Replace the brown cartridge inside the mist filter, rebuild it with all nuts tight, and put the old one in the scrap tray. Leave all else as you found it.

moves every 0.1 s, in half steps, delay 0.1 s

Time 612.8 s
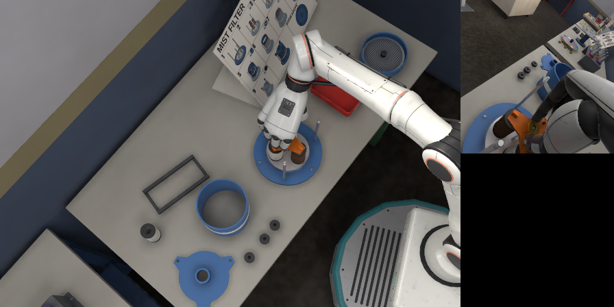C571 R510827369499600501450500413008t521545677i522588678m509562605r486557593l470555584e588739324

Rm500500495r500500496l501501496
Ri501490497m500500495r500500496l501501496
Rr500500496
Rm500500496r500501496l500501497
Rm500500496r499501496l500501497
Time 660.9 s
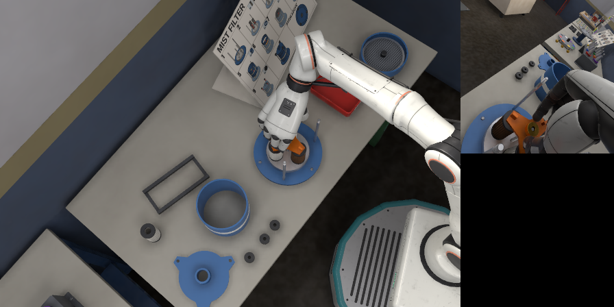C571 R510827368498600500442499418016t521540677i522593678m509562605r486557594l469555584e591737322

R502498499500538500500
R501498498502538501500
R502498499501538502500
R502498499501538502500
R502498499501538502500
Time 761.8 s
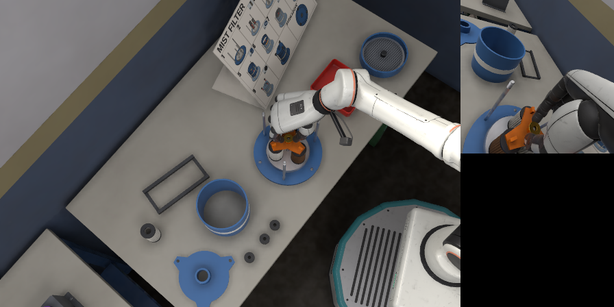C571 R509827368497600499400497499008t522545676i522588678m510562593r486558583l470558575e607727302

Rt500509498r499502498
Rm500502498r499502498l500501499
hold
Rm500501499r500502499
R500498500i501491498
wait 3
R502498501500494500500
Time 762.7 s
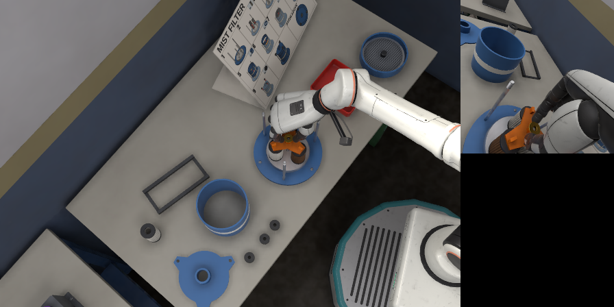C571 R509827368497600499400497499009t522545676i522587678m510564589r486561580l469560572e607727302

R502498501502482501500
R500498500502472501500
R500498500500470500500
R502500501500470500500
R502500501500468500500
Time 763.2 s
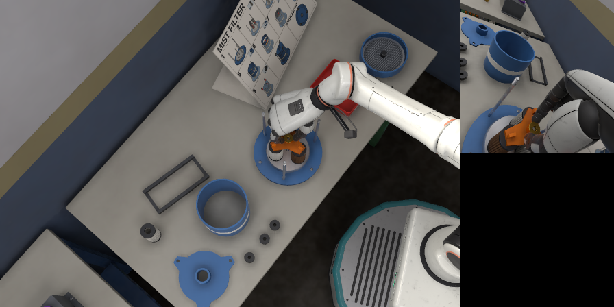C571 R510827368497600500402497478009t522545676i522587678m510564589r486561580l469560572e604729307

R500498500500468500500
R500500500500470500500
R502500501500470500500
R502500501499470498500
R500500500499470498500
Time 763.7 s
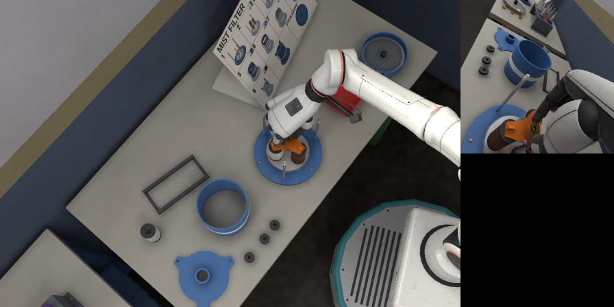C571 R510827368496600500413497451009t522545676i522587678m510564589r486561580l469560572e598732314

R501498498500470500500
R502498499500470500500
R502500501501468498500
R500500500501468498500
R500500500500470500500
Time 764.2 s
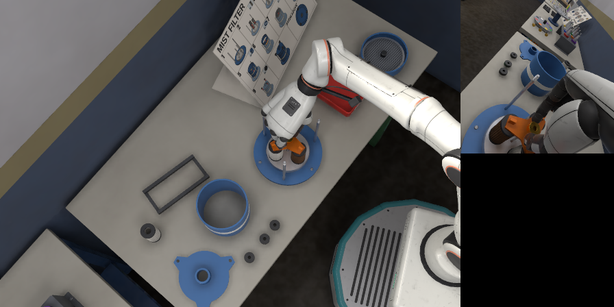C571 R510827368497600500431498428009t521545676i522587678m510564589r486561580l469560572e593735320

R501500498500470500500
R502498499501470498500
R501498498499478498500
R501500498499490498500
hold
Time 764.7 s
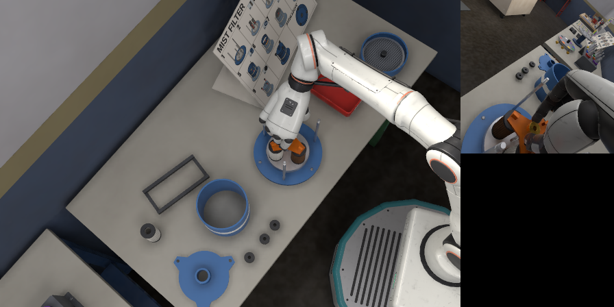C571 R510827368497600500450498413009t521545676i522587678m510564589r486561580l469560572e588739324

hold
R502498499500500500500t501507498i501493498
Rt500502499i500498499
Rt500499500i500501500
Rt500499500i500501500
